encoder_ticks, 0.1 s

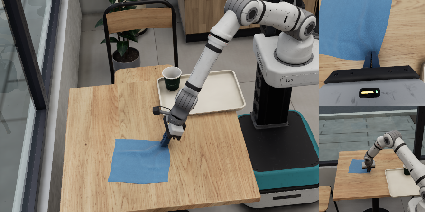R joints 56 53 88 -34 21 59, 410 -591 16, 4 -41 -91, -100 -9 0, 2. Torso joints 441. Camera 1754 -642 1421, -74 2 -67, 8 99 -6
2681,2651,3047,1663,2287,2722,2,441

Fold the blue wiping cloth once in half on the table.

2682,2655,3045,1666,2288,2720,4,441
